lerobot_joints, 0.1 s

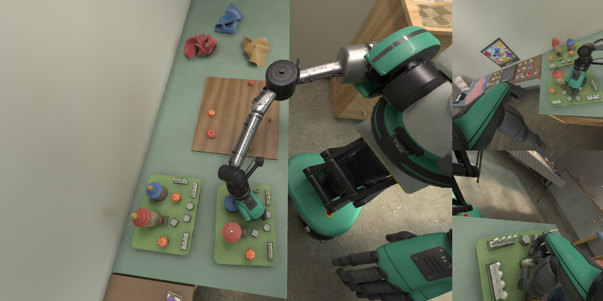R joints 90 25 -92 67 119 -66 -76, 554 -28 27, 2 -1 -100, -29 96 -2, 14, tips 18 26 106, 17 68 107, 6 43 73, -10 41 62, -22 40 56. L joints 99 47 -45 123 75 -115 62, 439 153 361, 0 0 -100, -100 0 0, 96, tips 15 12 123, 21 -106 124, 4 -106 125, -13 -107 122, -28 -104 102. Torso joints 187. Base. Camera 655 30 797, -12 -37 -92, -92 39 -3
{"right_j1.pos": 90.5, "right_j2.pos": 25.1, "right_j3.pos": -92.4, "right_j4.pos": 67.1, "right_j5.pos": 118.7, "right_j6.pos": -65.9, "right_j7.pos": -75.5, "right_grip.pos": 15, "right_thumb_x.pos": 17.7, "right_thumb_y.pos": 26.2, "right_thumb_z.pos": 106.1, "right_index_x.pos": 17.4, "right_index_y.pos": 67.7, "right_index_z.pos": 107.4, "right_middle_x.pos": 6.5, "right_middle_y.pos": 43.5, "right_middle_z.pos": 72.9, "right_ring_x.pos": -9.7, "right_ring_y.pos": 41.1, "right_ring_z.pos": 61.5, "right_little_x.pos": -21.7, "right_little_y.pos": 39.9, "right_little_z.pos": 55.9, "left_j1.pos": 99.4, "left_j2.pos": 47.2, "left_j3.pos": -45.3, "left_j4.pos": 123.1, "left_j5.pos": 75.0, "left_j6.pos": -114.7, "left_j7.pos": 62.4, "left_grip.pos": 100, "left_thumb_x.pos": 15.1, "left_thumb_y.pos": 12.0, "left_thumb_z.pos": 123.1, "left_index_x.pos": 21.1, "left_index_y.pos": -105.7, "left_index_z.pos": 124.2, "left_middle_x.pos": 4.0, "left_middle_y.pos": -106.2, "left_middle_z.pos": 125.3, "left_ring_x.pos": -12.5, "left_ring_y.pos": -106.9, "left_ring_z.pos": 121.5, "left_little_x.pos": -28.1, "left_little_y.pos": -104.4, "left_little_z.pos": 102.2, "t1.pos": 187.0, "forward.pos": 0.0, "left.pos": 0.0, "turn_left.pos": 0.0}

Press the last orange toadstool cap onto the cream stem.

{"right_j1.pos": 91.9, "right_j2.pos": 26.8, "right_j3.pos": -91.8, "right_j4.pos": 69.9, "right_j5.pos": 118.1, "right_j6.pos": -66.0, "right_j7.pos": -73.4, "right_grip.pos": 22, "right_thumb_x.pos": 16.7, "right_thumb_y.pos": 20.2, "right_thumb_z.pos": 106.1, "right_index_x.pos": 16.4, "right_index_y.pos": 73.7, "right_index_z.pos": 107.4, "right_middle_x.pos": 6.5, "right_middle_y.pos": 43.6, "right_middle_z.pos": 74.1, "right_ring_x.pos": -9.7, "right_ring_y.pos": 41.1, "right_ring_z.pos": 62.7, "right_little_x.pos": -21.6, "right_little_y.pos": 40.1, "right_little_z.pos": 57.3, "left_j1.pos": 99.5, "left_j2.pos": 47.2, "left_j3.pos": -45.3, "left_j4.pos": 123.1, "left_j5.pos": 75.0, "left_j6.pos": -114.8, "left_j7.pos": 62.4, "left_grip.pos": 100, "left_thumb_x.pos": 15.1, "left_thumb_y.pos": 12.0, "left_thumb_z.pos": 123.1, "left_index_x.pos": 21.1, "left_index_y.pos": -105.7, "left_index_z.pos": 124.2, "left_middle_x.pos": 4.0, "left_middle_y.pos": -106.2, "left_middle_z.pos": 125.3, "left_ring_x.pos": -12.5, "left_ring_y.pos": -106.9, "left_ring_z.pos": 121.5, "left_little_x.pos": -28.1, "left_little_y.pos": -104.4, "left_little_z.pos": 102.2, "t1.pos": 187.0, "forward.pos": 0.0, "left.pos": 0.0, "turn_left.pos": 0.0}
